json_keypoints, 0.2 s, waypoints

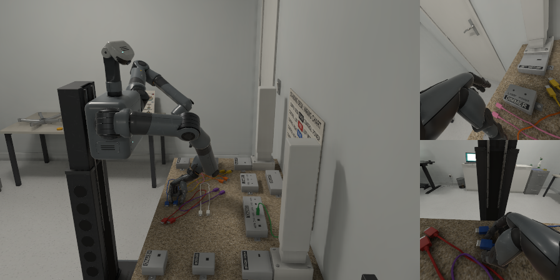R 299 -23 14, -8 -53 -85, -95 29 -10, 14, tips 17 25 123, 25 67 125, 6 44 74, -13 40 66. L 370 412 147, 10 -6 -99, -56 -83 0, 96, tips 17 13 122, 29 -106 123, 6 -107 125, -18 -107 121. Base. Camera 497 -1399 808, -3 94 -34, 100 3 0
{"right": {"points": [308.2, 40.0, 115.5, 315.2, -28.3, 15.7, 283.2, -18.6, 12.4], "thumb": [17.1, 25.5, 123.5], "index": [25.3, 67.0, 125.3], "middle": [5.6, 44.1, 74.4], "ring": [-13.1, 39.9, 66.4]}, "left": {"points": [358.4, 418.6, 266.6, 337.5, 363.4, 147.1, 402.2, 459.7, 147.7], "thumb": [16.8, 12.6, 122.0], "index": [29.1, -106.0, 123.5], "middle": [5.6, -106.9, 124.6], "ring": [-18.0, -107.0, 121.0]}, "base": [0.0, 0.0, 0.000]}

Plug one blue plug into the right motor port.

{"right": {"points": [308.3, 39.9, 115.3, 312.2, -27.4, 15.1, 286.5, -19.6, 12.5], "thumb": [17.1, 30.0, 123.5], "index": [25.3, 61.0, 125.2], "middle": [5.6, 44.1, 74.6], "ring": [-13.3, 39.9, 66.5]}, "left": {"points": [358.5, 418.5, 266.9, 337.7, 363.4, 147.3, 402.3, 459.7, 148.0]}}
